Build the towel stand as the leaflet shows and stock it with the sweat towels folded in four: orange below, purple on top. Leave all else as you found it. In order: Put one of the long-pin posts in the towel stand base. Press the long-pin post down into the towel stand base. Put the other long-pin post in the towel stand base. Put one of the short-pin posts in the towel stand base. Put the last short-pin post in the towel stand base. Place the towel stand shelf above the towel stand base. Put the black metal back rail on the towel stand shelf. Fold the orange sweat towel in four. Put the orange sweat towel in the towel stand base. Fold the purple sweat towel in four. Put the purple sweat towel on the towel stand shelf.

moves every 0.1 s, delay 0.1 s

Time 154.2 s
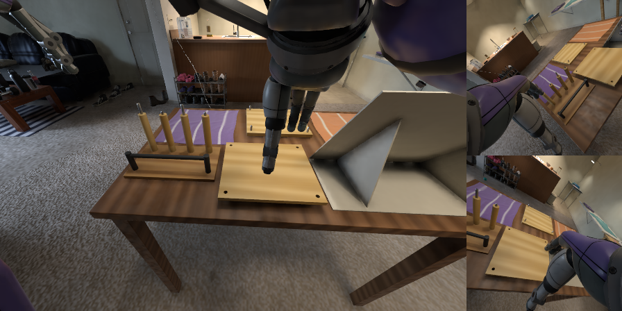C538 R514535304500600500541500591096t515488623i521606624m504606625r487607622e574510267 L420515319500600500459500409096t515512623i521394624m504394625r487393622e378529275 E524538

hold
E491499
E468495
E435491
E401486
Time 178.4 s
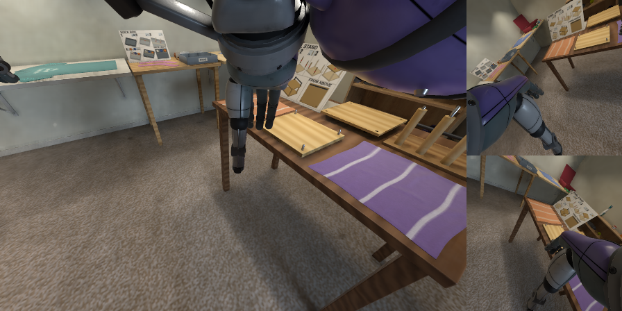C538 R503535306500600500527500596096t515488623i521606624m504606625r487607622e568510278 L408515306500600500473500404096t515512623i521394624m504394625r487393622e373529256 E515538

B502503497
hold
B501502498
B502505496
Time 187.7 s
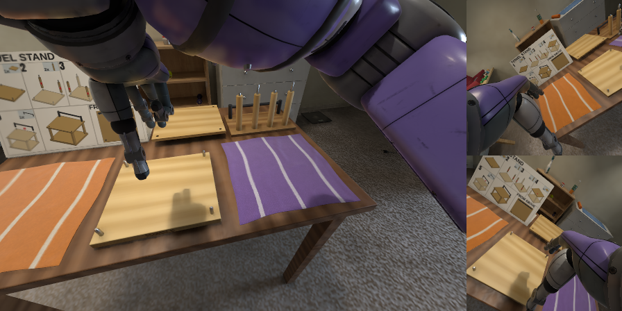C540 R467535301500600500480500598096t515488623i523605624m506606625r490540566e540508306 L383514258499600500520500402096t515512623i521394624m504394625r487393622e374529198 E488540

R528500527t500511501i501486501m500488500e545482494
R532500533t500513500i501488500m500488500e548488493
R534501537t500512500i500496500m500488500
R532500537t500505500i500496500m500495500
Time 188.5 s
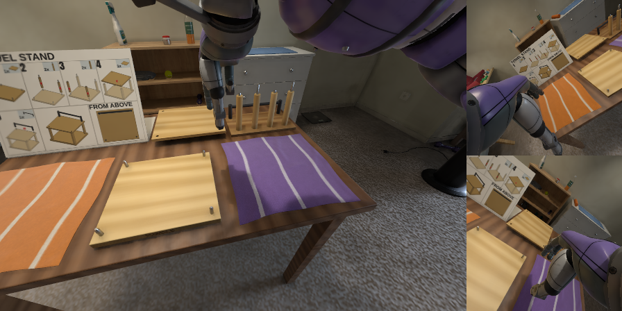C540 R491535327500600500480500598062t515508624i524586626m506586625r490540566e569508302 L383514258500600500520500402096t515512623i521394624m504394625r487393622e374529198 E488540

R523501536t500497500r500500501
R522500536
R522500536
R521501535
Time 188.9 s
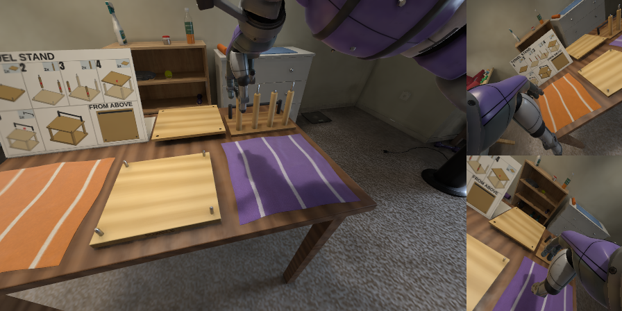C540 R501535343500600500480500598059t515510624i524584626m506584625r490540566e575512301 L383514258500600500520500402096t515512623i521394624m504394625r487393622e374529198 E488540

R519501535
R517500535
R515501535
R513502534
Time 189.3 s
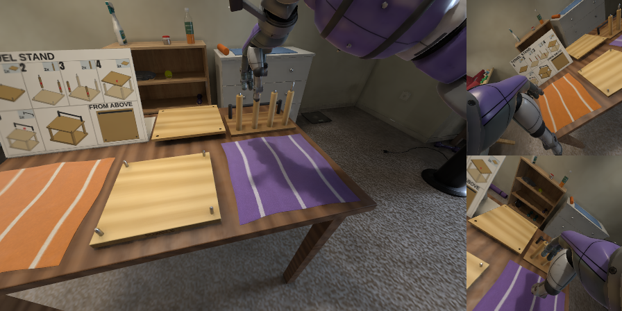C540 R510535358500600499480501598060t515509624i524584626m506584625r490540566e577514301 L383514258499600500520500402096t515512623i521394624m504394625r487393622e374529198 E488540

R512501534
R510500533
R508500532
R507502531
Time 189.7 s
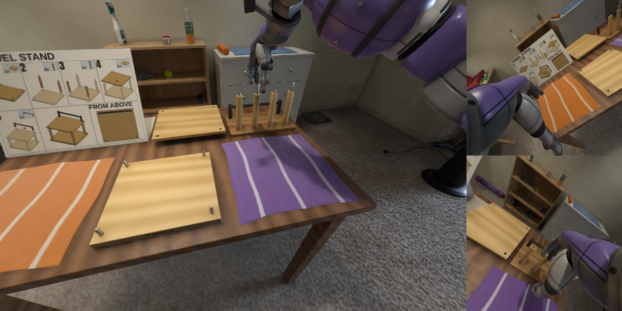C540 R515536372500600499480501598060t515509624i524584626m506584625r490540566e573515302 L383514258499600500520500402096t515512623i521394624m504394625r487393622e374529198 E488540

R505507531
R504512531
R503517528
R502519523
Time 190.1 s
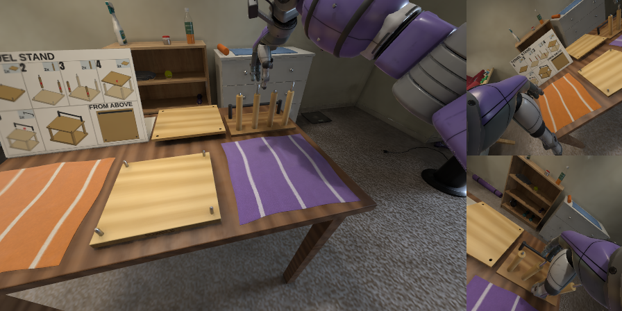C540 R518539387500600499480501598060t515509624i524584626m506584625r490540566e562516306 L383514258499600500520500402096t515512623i521394624m504394625r487393622e374529198 E488540

R500517517
R499512511
R499506505
hold
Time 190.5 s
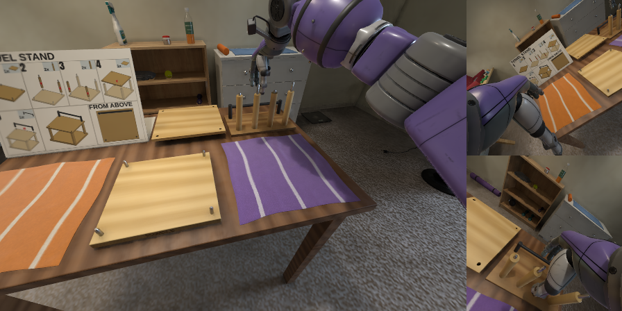C540 R518545393500600499480500598060t515509624i524584626m506584625r490540566e558518307 L383514258499600500520500402096t515512623i521394624m504394625r487393622e374529198 E488540

hold
R500503500
R500507500
R500511500
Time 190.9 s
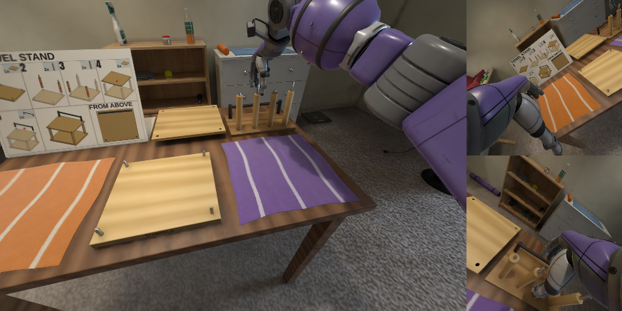C540 R518546393500600500480500598060t515509624i524584626m506584625r490540566e558518307 L383514258499600500520500402096t515512623i521394624m504394625r487393622e374529198 E488540

R500514499
R500515499
R500514499
R500512499
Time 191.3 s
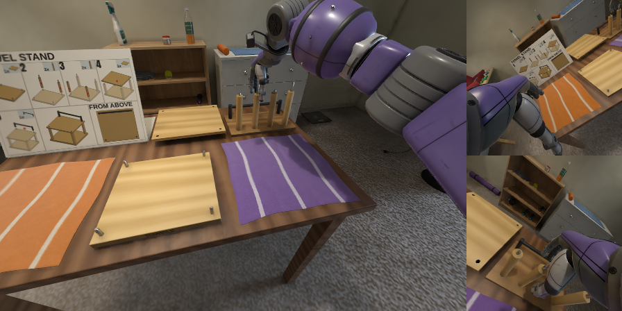C540 R518551393500600500481500598060t515509624i524584626m506584625r490540566e560521307 L383514258500600500520500402096t515512623i521394624m504394625r487393622e374529198 E488540

R501510500
R501506500
R500504500
R499503499
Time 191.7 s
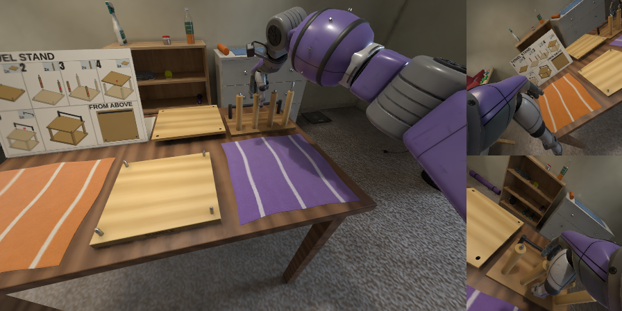C540 R518556393500600500480500598060t515509624i524584626m506584625r490540566e562523307 L383514258500600500520500402096t515512623i521394624m504394625r487393622e374529198 E488540

hold
R500500500
hold
Rt500503500i500498500m501497500
Rt500505500i500496500m501495500
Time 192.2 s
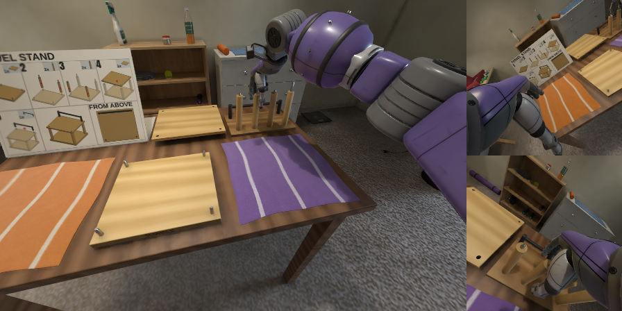C540 R518556393500600500480500598060t515509624i524584626m506584625r490540566e562524307 L383514258499600500520500402096t515512623i521394624m504394625r487393622e374529198 E488540

R501500500t500505500i500496500m500495500
Rt500504500i500495500m500495500
Rt500504500i500495500m500495500
Rt500504500i500495500m500495500
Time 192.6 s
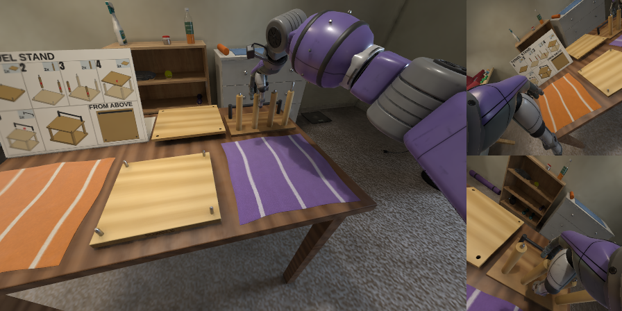C540 R518556393500600500480500598050t515514624i524580626m506579625r490540566e562524307 L383514258499600500520500402096t515512623i521394624m504394625r487393622e374529198 E488540

Rt500504500i500494500m500495500
Rt500504500i500494500m500495500
Rt500504500i500494500m500495500
Rt500504500i500494500m500495500
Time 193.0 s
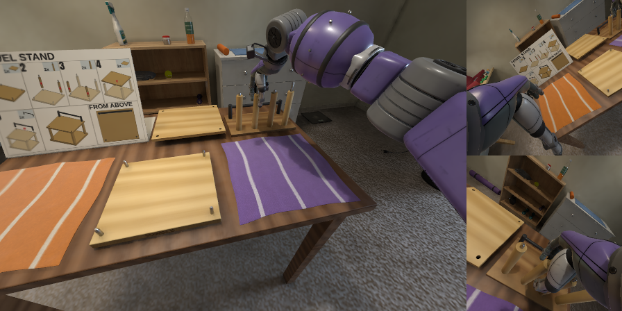C540 R518556393500600500480500598038t515519624i524573626m506572625r490540566e562524307 L383514258499600500520500402096t515512623i521394624m504394625r487393622e374529198 E488540

Rt500504500i500494500m500495500
Rt500504500i500494500m500495500
Rt500505500i500494500m500495500
Rt499505500i500494500m500495500
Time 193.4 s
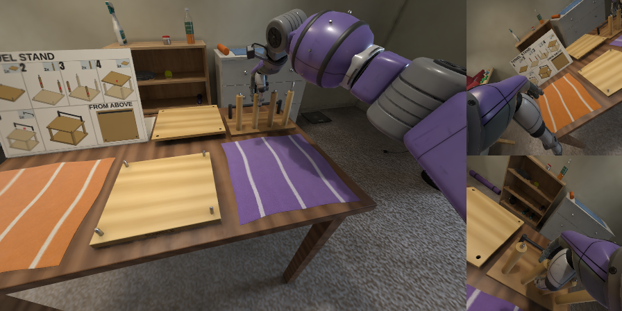C540 R518556393500600500480500598027t516524625i524565626m506566625r490540566e562524307 L383514258499600500520500402096t515512623i521394624m504394625r487393622e374529198 E488540

Rt499505500i500494500m500495500
Rt500505500i500494500m500495500
Rt500501500i500498500m500497500
Rt501514496i498493497m499494497r500500499
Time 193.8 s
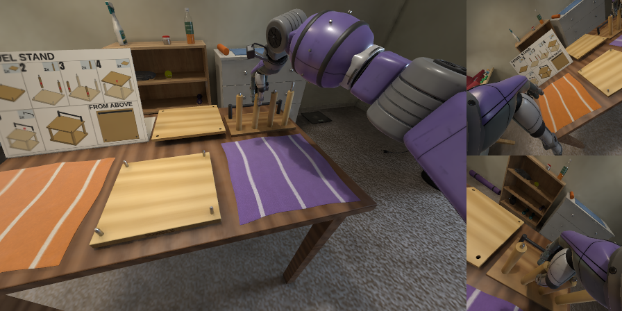C540 R518556393500600500480500598017t515528625i524559626m506560626r490540566e562524307 L383514258499600500520500402096t515512623i521394624m504394625r487393622e374529198 E488540

Rt503528489i497487494m499489493r500500497
Rt505537483i496482492m499484491
Rt504535484r500500497
R500499500i497481492m499483492r500500497
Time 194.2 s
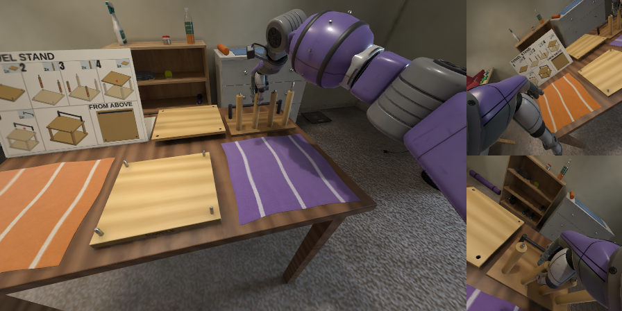C540 R518556393500600500480500598013t515531624i523558625m506560625r490540564e562524307 L383514258499600500520500402096t515512623i521394624m504394625r487393622e374529198 E488540

R500497500m499482491
R500494501r500500497
R500491501
R500489500t503531486i495486493m503480489r500501497
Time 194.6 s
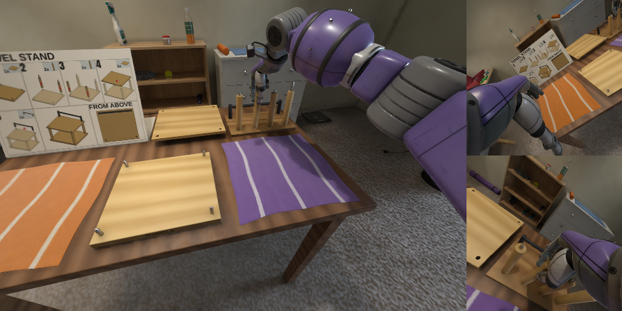C540 R518555393500600500480500598009t515534623i526554625m502560625r490540560e562523307 L383514258499600500520500402096t515512623i521394624m504394625r487393622e374529198 E488540

R500487500
R500487500
R500488500t503530486m501479489r500501498
R500489500
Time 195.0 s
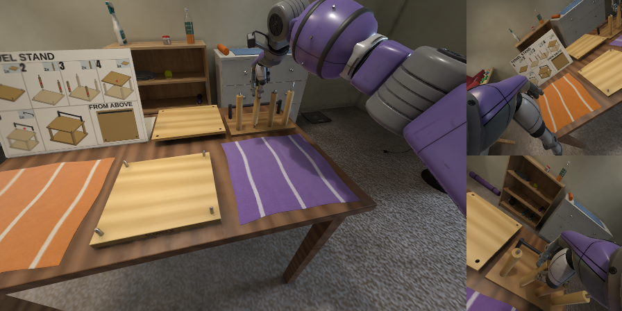C540 R518550393500600500480500598009t514534623i526554624m505562626r490541558e560521307 L383514258499600500520500402096t515512623i521394624m504394625r487393622e374529198 E488540

R500490500m503477488r500501499
R500492500t503528487i496487495m506475486
R500493500
R500495500
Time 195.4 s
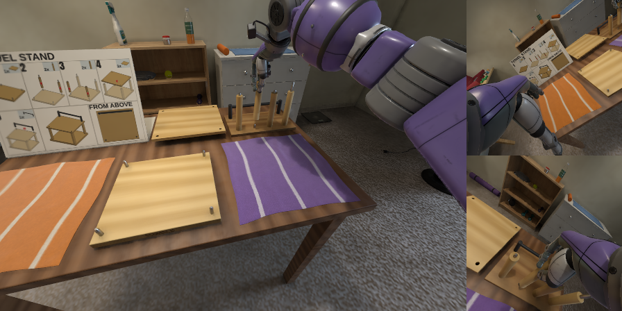C540 R518546393500600500480500598006t515536622i525552624m501562626r490543556e559518307 L383514258499600500520500402096t515512623i521394624m504394625r487393622e374529198 E488540

Rm502476487
hold
Ri495491495m501471483
hold
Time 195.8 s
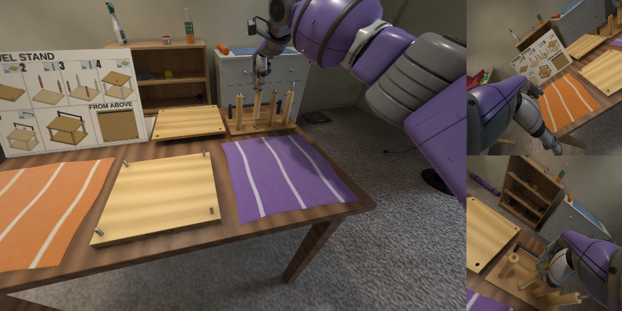C540 R518545393500600500480500598005t513536622i525549623m502563627r490543556e558518307 L383514258499600500520500402096t515512623i521394624m504394625r487393622e374529198 E488540

R500500498t504527488i497494497m503473486
R500499489i498497499m501472486
R500498477t510526489i499499500m500471485
R497496465t511526488m500468482
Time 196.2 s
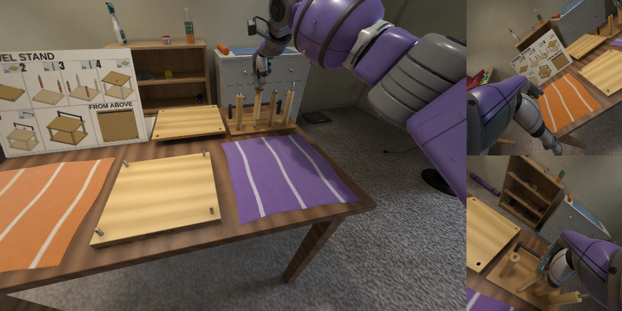C540 R518545391500600500480500598003t509538622i522545621m505567628r490543556e561518306 L383514258500600500520500402096t515512623i521394624m504394625r487393622e374529198 E488540

R494495460
R490495464500499500500m500470483
R485496470501498500500e512496495
R479497474501497500500e504496498
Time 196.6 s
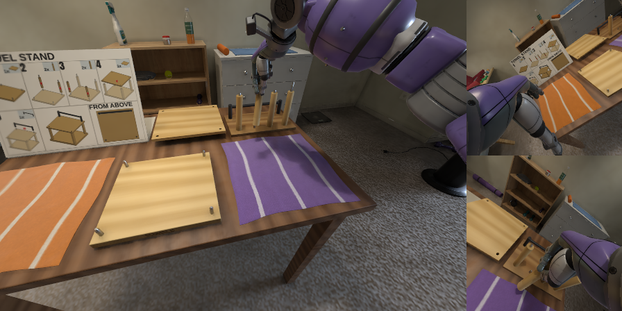C540 R516543377500600501480499598003t509538622i522545622m505567628r490543556e573519303 L383514258500600500520500402096t515512623i521394624m504394625r487393622e374529198 E488540

R473498477502496499500t511526488i500503501m497469483e497495500
R467500478502496499500t511523490i501505502e490497503
R462498479503496499500t511520492i501508503m497471485r500501499
R460501480503495499500t511516494i502510504m497473486
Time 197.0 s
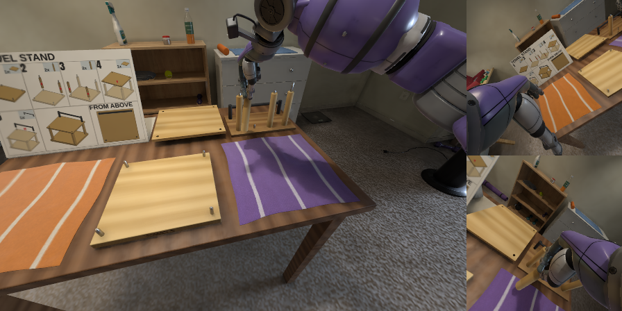C540 R503543366501600505475495597002t510538622i521543621m508568628r490543556e571518304 L383515258499600500520500402096t515512623i521394624m504394625r487393622e374529198 E488540

R457498481503495500500m497471484
R457498482503496500500t507517493i501504502m502469482
R456498483503496499500t502516494i500500501
R457499483503496499500t502514495i500503502m500475488
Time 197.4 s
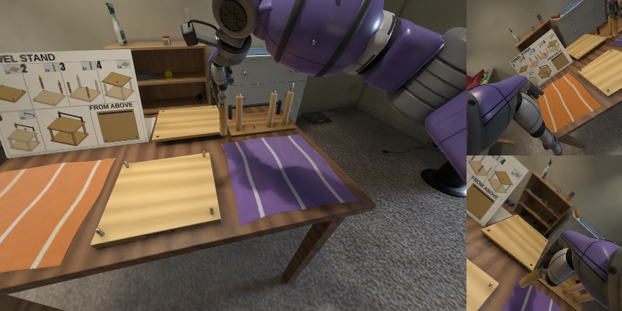C540 R487542359501600509469491595003t516539622i522547622m505567627r490544555e563516306 L383515258499600500520500402096t515512623i521394624m504394625r487393622e374529198 E488540

R457499483503496499500i499498499m499473486
R459500484503495500500
R460501485502495500500t501515494i499498498
R461502485500496500500t502519493i499497498
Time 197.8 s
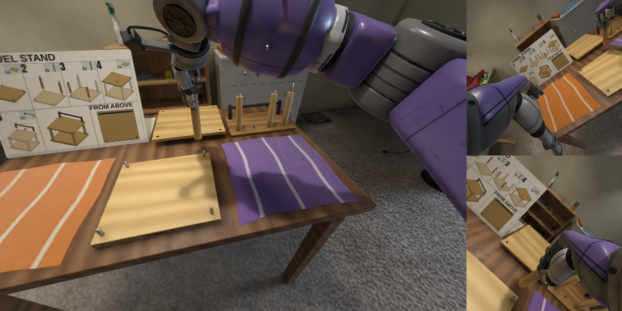C540 R469542352502599514463488592003t516536623i522545622m507563626r490544555e549514307 L383515258499600500520500402096t515512623i521394624m504394625r487393622e374529198 E488540

R460502484500496500500t502521491i499493497m499495500
R461502485500496500500t503524489i498491496m499497501r500500501
R461503485500496500500t503526487i497488495m499495499
R461504486500496500500t499498502i501501502m501504505r500497511
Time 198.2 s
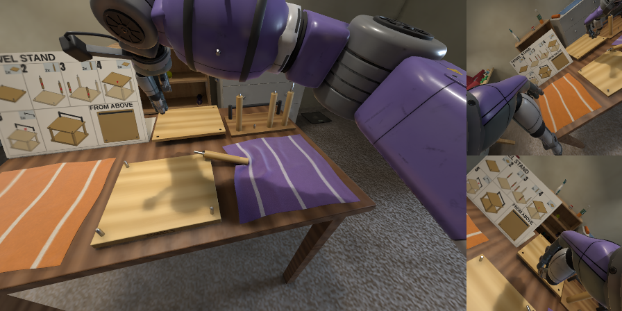C540 R452543346502599514458488590000t516542622i523549623m506546620r490544555e536514307 L383515258499600500520500402096t515512623i521394624m504394625r487393622e374529198 E488540

R462505487501496501500t500499503
R460505487501496501500t500501502r500498508
R461504488500496500500t500505499i500497499m500501501e467493487
R466504489500496500500t501519492i497491496m499493496r500500498e471492487
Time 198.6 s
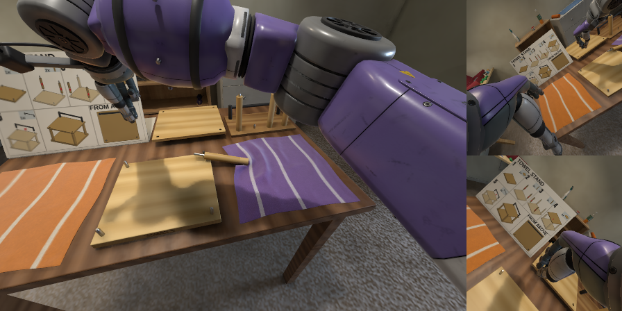C540 R435545340501599514453488587000t516540625i524551626m506549625r490540566e521514303 L383515258499600500520500402096t515512623i521394624m504394625r487393622e374529198 E488540

R472503491501497501500t503530485i496485493m498487492r500500497
R481503494500498501500t504534481i495483492m498485491r500500497
R487503496i497482491r500500497
R493502498500499500500i499481491m498487492r500500497
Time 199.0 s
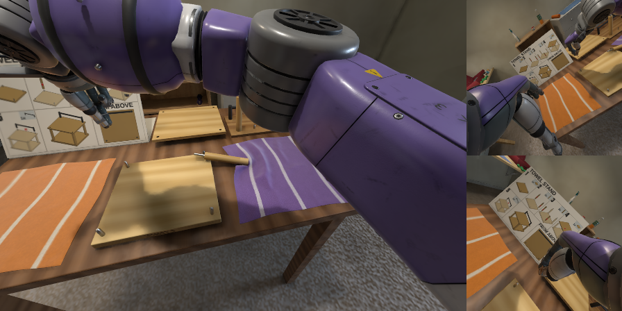C540 R423547336500599514448488585000t515544623i521551626m506547623r490540563e509513298 L383515258499600500520500402096t515512623i521394624m504394625r487393622e374529198 E488540

Rt504530482i495483491r500500497
Rt503525486i495487493m499490494r500501497
Rt503527485i495486493m499489493r500501497
Rt502523488i495488495m500493496
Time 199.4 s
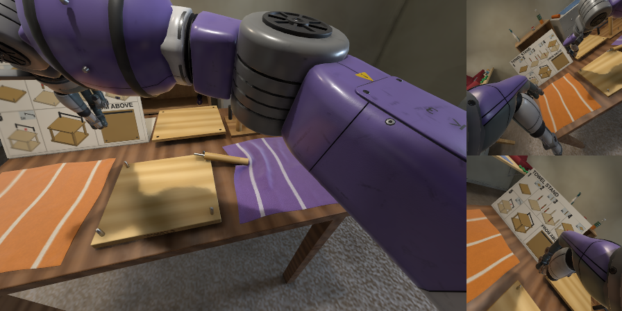C540 R421547336500599514448488584000t516547622i525550625m505545622r490541559e509513297 L383515258499600500520500402096t515512623i521394624m504394625r487393622e374529198 E488540

Rt502516492i498494497m500494496r500499500
Rt500494502i502514503m501510503r500495513
Rt499469506i500538503m501536507r499505544
Rt498445503i498543501m499555505r498541561
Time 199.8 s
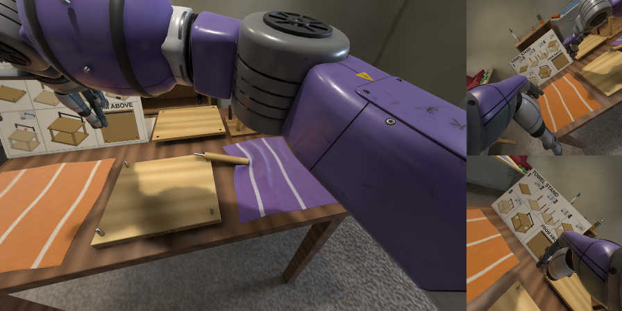C540 R421547336500599514448488584000t516548622i525554626m505546622r490539561e509513298 L383515258499600500520500402096t515512623i521394624m504394625r487393622e374529198 E488540

Rt499455501i497537496r498568546
Rt501469496i496519496r499559518
Rt500485497i498511497m499512497
Rr500510498
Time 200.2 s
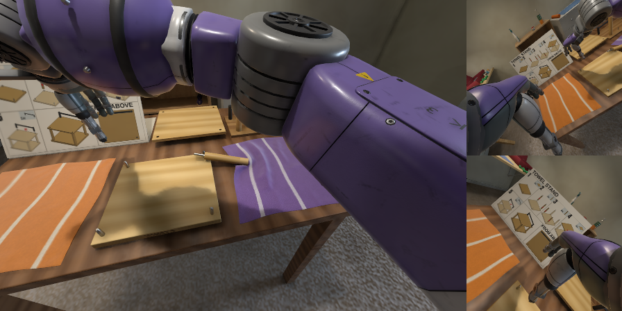C540 R421547336500599514448488584089t515496625i522601626m504599627r488597623e509513298 L383515258499600500520500402096t515512623i521394624m504394625r487393622e374529198 E488540

R502500500t500503500i500497500m500501498r500498499
R512500501500502501500t500511501i500490501m500492499r500491500
R526501503499504502500t500512501i500489500m500488500r500488500
R540501505498506502500t500512500i500492499m500487500r500488500
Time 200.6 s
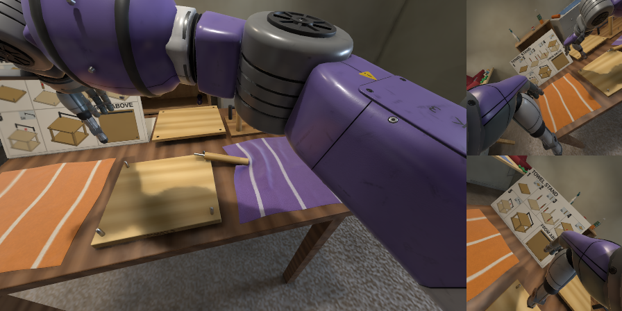C540 R423547336499599514449487585091t515494624i521599626m504602625r488601621e511513299 L383515258500600500520500402096t515512623i521394624m504394625r487393622e374529198 E488540

R549502506497508502500t500511500i500492499m500488500r500488500
R550503506496509503500t500511500i500489500m500488500r500488500
R548505507496509503500t500505500i500497500m500499500r500495500
R546506507497509503500t501517499i500491500m500496500r500496500
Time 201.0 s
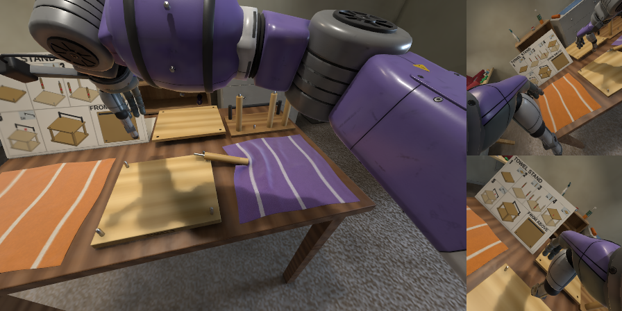C540 R442548338497599511459488590062t515509625i521586625m504586625r488585622e529513305 L383515258500600500520500402096t515512623i521394624m504394625r487393622e374530198 E488540

R543506506497509502500t500502500i500496500m500496500
R540507506496509502500t500509499i500492500m500494500
R538509506496509503500t499494500i500501500m500497500
R534510506497509503500
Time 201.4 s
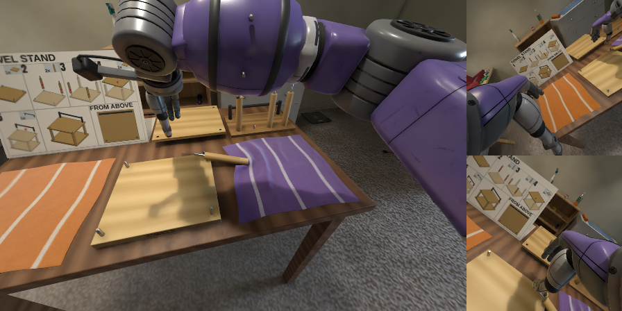C540 R460551341493599508471491595047t515518624i521579625m504581625r488581622e546515307 L383515258500600500520500402096t515512623i521394624m504394625r487393622e374530198 E488540

R531512506497509502500i500502500
R528513505497509502500t500498500
R527515505497509503500
R524515505497509503500
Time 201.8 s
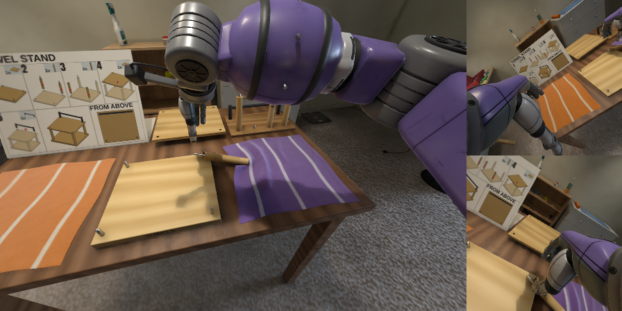C540 R474555343490599505484494599052t515513624i521580625m504580625r488581622e557518307 L383515258500600500520500402096t515512623i521394624m504394625r487393622e374530198 E488540

R520515504497508502500
R516516504497508502500
R514516504497509503500
R512519502498507502500
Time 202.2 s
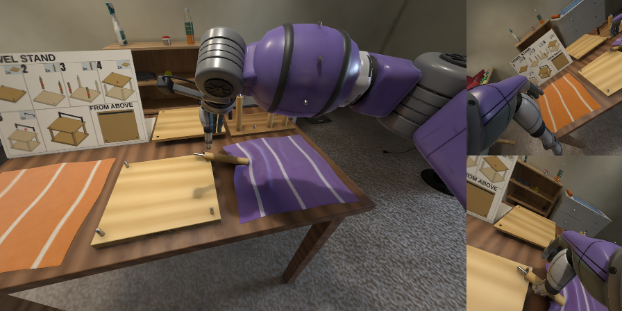C540 R483563345485599502499498600052t515513624i521580625m504580625r488581622e565524306 L383515258500600500520500402096t515512623i521394624m504394625r487393622e374530198 E488540

R510521502499504501500
R507523502499502501500
R505524502
R503520501
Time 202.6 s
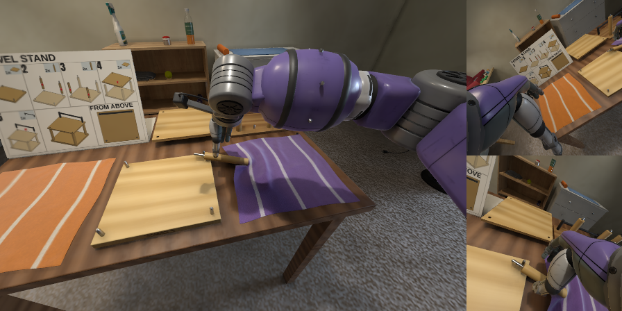C540 R486571345484599501505500600052t515513624i521580625m504580625r488581622e568527306 L383515258500600500520500402096t515512623i521394624m504394625r487393622e374529198 E488540

R501515500
R500511500
R499511500
R498510500
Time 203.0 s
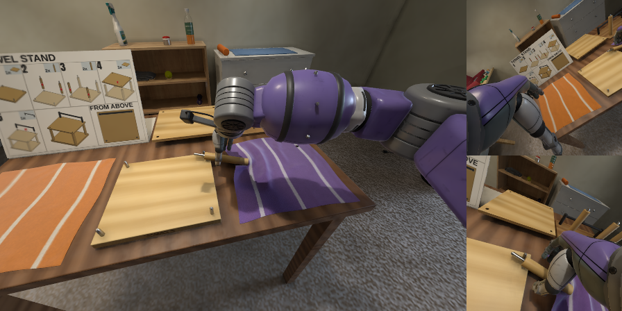C540 R487578346483599501505500600052t515513624i521580625m504580625r488581622e569531306 L383515258499600500520500402096t515512623i521394624m504394625r487393622e374529198 E488540

R498510499
R498510500
R499509501
R499506501
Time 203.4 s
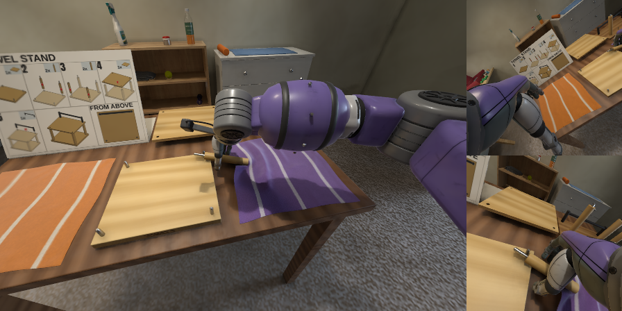C540 R487582345483599501505500600052t515513624i521580625m504580625r488581622e568533306 L383515258499600500520500402096t515512623i521394624m504394625r487393622e374529198 E488540

hold
hold
hold
Rt500505500i500495500m500495500r499495500
hold
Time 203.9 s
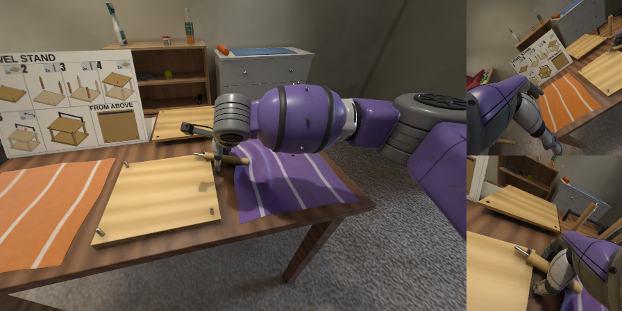C540 R486583346483599501505500600051t515514624i521580625m504580625r488581622e568534306 L383515258499600500520500402096t515512623i521394624m504394625r487393622e374529198 E488540

Rt500505500i500495500m500495500r500495500
Rt500504500i500495500m500495500r500495500
Rt500504500i500495500m500495500r500495500
Rt500504500i500495500m500495500r500495500
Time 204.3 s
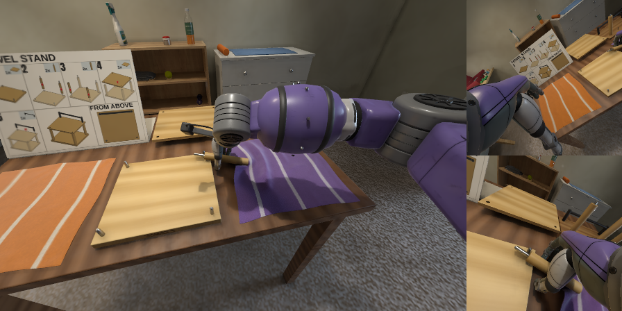C540 R486583346483599501505500600038t515520624i521573625m504573625r487574622e568534306 L383515258499600500520500402096t515512623i521394624m504394625r487393622e374529198 E488540

Rt500504500i500495500m500495500r500495500
Rt500504500i500495500m500495500r500495500
Rt500504500i500494500m500495500r500495500
Rt500504500i500494500m500495500r500495500
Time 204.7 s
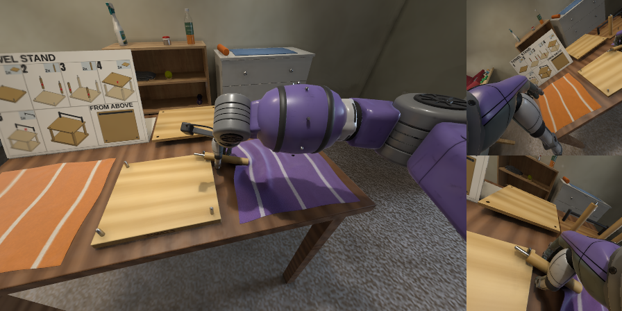C540 R486583346483599501505500600027t515524624i521566626m504566625r487567622e568534306 L383515258499600500520500402096t515512623i521394624m504394625r487393622e374529198 E488540

Rt500504500i500494500m500495500r500495500
Rt500505500i500494500m500495500r500495500
Rt500505500i500494500m500495500r500495500
Rt500505500i500494500m500495500r500495500
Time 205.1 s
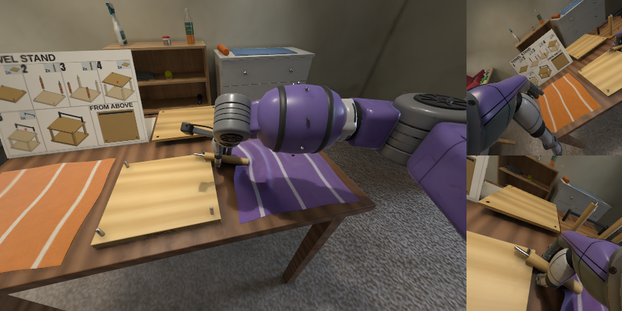C540 R486583346483599501505500600015t515529624i521559626m504560625r487561622e568534306 L383515258499600500520500402096t515512623i521394624m504394625r487393622e374529198 E488540

Rt500505500i500494500m500495500r500495500
Rt500500499i500498500m500495500r500494500
Ri500499499m500495500r500500499
Rt500508498i499494498m500499499r500498499
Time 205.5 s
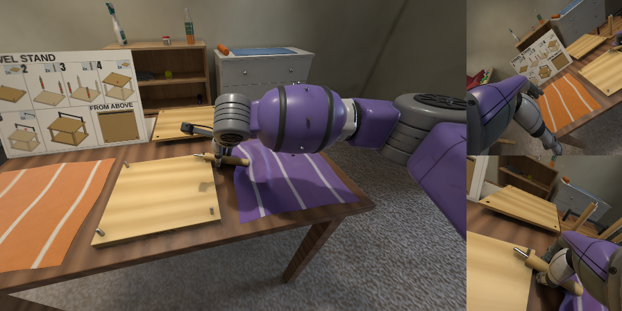C540 R486583346483599501505500600009t515530625i521555626m504554626r487556622e568534306 L383515258499600500520500402096t515512623i521394624m504394625r487393622e374529198 E488540

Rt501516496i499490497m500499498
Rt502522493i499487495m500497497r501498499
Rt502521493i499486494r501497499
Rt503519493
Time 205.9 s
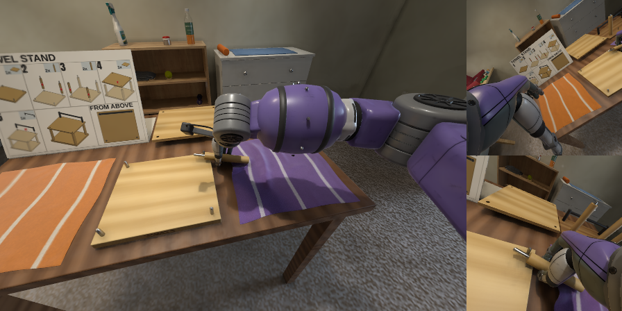C540 R486583346483599501505500600001t514536623i521553625m504551623r488556621e568534306 L383515258499600500520500402096t515512623i521394624m504394625r487393622e374529198 E488540

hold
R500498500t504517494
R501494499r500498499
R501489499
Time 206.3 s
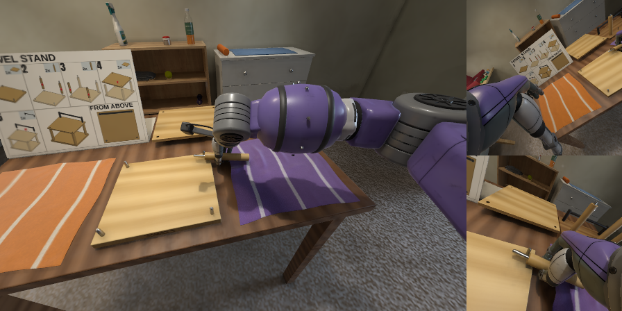C540 R486583346483599501505500600000t514537623i521552625m504550623r488554621e568534306 L383515258499600500520500402096t515512623i521394624m504394625r487393622e374529197 E488540

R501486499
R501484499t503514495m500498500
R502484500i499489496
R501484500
